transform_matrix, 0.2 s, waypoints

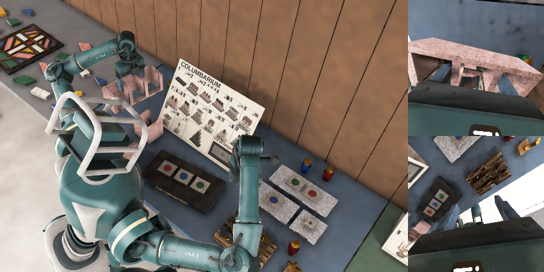R 374 -264 260, -1 0 -100, -12 -99 0, 82. L 348 422 183, 0 0 -100, 99 10 0, 88. Base. Camera -144 -752 1308, 39 53 -75, 83 -56 4
right matrix: 0.993 -0.121 -0.006 0.374 -0.121 -0.993 0.002 -0.264 -0.006 -0.001 -1.000 0.260; gripper: 0.082
left matrix: -0.102 0.995 -0.003 0.348 0.995 0.102 0.002 0.422 0.003 -0.003 -1.000 0.183; gripper: 0.088
base: 0.000 0.000 0.000

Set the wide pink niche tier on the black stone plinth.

right matrix: 0.988 -0.152 0.001 0.389 -0.152 -0.988 -0.003 -0.287 0.002 0.002 -1.000 0.255; gripper: 0.079
left matrix: 0.019 1.000 -0.004 0.337 1.000 -0.019 0.001 0.386 0.001 -0.004 -1.000 0.186; gripper: 0.075
